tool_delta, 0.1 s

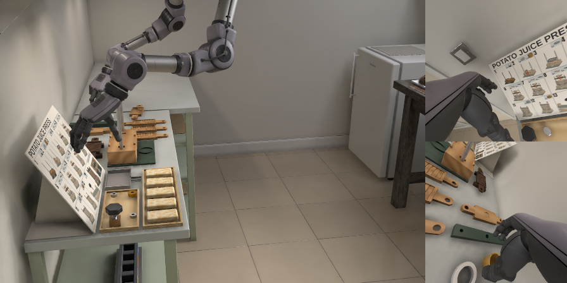R -526 667 2136, -19 98 9, -42 0 -91, 64, tips 15 7 124, 24 86 126, 5 86 125, -11 40 66, -27 37 60. L -322 490 1224, 0 100 0, 89 0 46, 96, tips 15 12 123, 26 -105 124, 5 -106 125, -16 -106 122, -40 -102 103. Base. Camera 757, -1 37 93, 100 2 0

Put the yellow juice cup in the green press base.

R501501500500500500501t500500500i500500500m500500500r500500500l500500500 L499500500500500500500 B513470518
